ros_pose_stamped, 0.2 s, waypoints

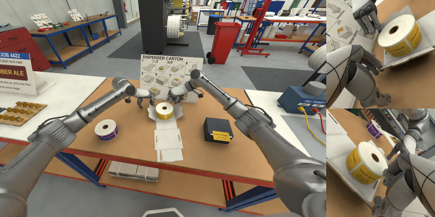R 731 -122 898, 18 25 -95, -15 96 22, 5, tips 15 25 122, 23 45 69, 7 47 80, -11 43 71. L 737 45 886, 11 -3 -99, -32 95 -7, 54, tips 13 -16 134, 25 -86 135, 6 -86 136, -11 -86 131. Base. Camera 140 -8 1428, 72 -7 -69, -9 -100 0
right_pose: {position: {x: 0.7315, y: -0.1219, z: 0.8983}, orientation: {x: -0.062, y: 0.986, z: 0.120, w: 0.097}}
right_gripper: {position: 0.0048}
right_thumb: {thumb_x: 0.0155, thumb_y: 0.0251, thumb_z: 0.1224}
right_index: {index_x: 0.0226, index_y: 0.0453, index_z: 0.0689}
right_middle: {middle_x: 0.0067, middle_y: 0.0469, middle_z: 0.0799}
right_ring: {ring_x: -0.0107, ring_y: 0.0434, ring_z: 0.0711}
left_pose: {position: {x: 0.7371, y: 0.0454, z: 0.8864}, orientation: {x: -0.163, y: 0.985, z: -0.026, w: 0.053}}
left_gripper: {position: 0.0541}
left_thumb: {thumb_x: 0.0129, thumb_y: -0.0158, thumb_z: 0.1341}
left_index: {index_x: 0.0249, index_y: -0.0862, index_z: 0.1349}
left_middle: {middle_x: 0.0060, middle_y: -0.0861, middle_z: 0.1356}
left_ring: {ring_x: -0.0113, ring_y: -0.0861, ring_z: 0.1313}
base: {forward: 0.0000, left: 0.0000, turn_left: 0.000}

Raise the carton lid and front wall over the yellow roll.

right_pose: {position: {x: 0.7116, y: -0.1212, z: 0.8983}, orientation: {x: -0.062, y: 0.986, z: 0.122, w: 0.096}}
right_thumb: {thumb_x: 0.0156, thumb_y: 0.0250, thumb_z: 0.1223}
right_index: {index_x: 0.0226, index_y: 0.0453, index_z: 0.0688}
right_middle: {middle_x: 0.0069, middle_y: 0.0471, middle_z: 0.0807}
right_ring: {ring_x: -0.0107, ring_y: 0.0434, ring_z: 0.0705}
left_pose: {position: {x: 0.7172, y: 0.0461, z: 0.8864}, orientation: {x: -0.162, y: 0.985, z: -0.027, w: 0.051}}
left_gripper: {position: 0.0540}
left_thumb: {thumb_x: 0.0123, thumb_y: -0.0158, thumb_z: 0.1340}
left_index: {index_x: 0.0239, index_y: -0.0852, index_z: 0.1358}
left_middle: {middle_x: 0.0060, middle_y: -0.0863, middle_z: 0.1356}
base: {forward: 0.0000, left: -0.0001, turn_left: 0.000}
